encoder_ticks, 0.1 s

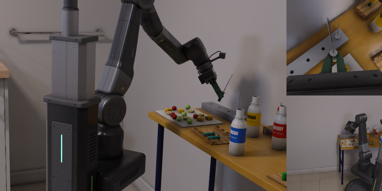R joints 20 26 98 -40 44 80, 486 -310 928, 13 -52 -84, -96 -28 3, 11. Torso joints 337. Base. Camera -1405 -838 1352, 88 41 -22, 43 -90 4
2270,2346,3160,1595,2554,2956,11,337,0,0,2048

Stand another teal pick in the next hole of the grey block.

2257,2386,3165,1434,2539,3128,7,337,0,0,2048
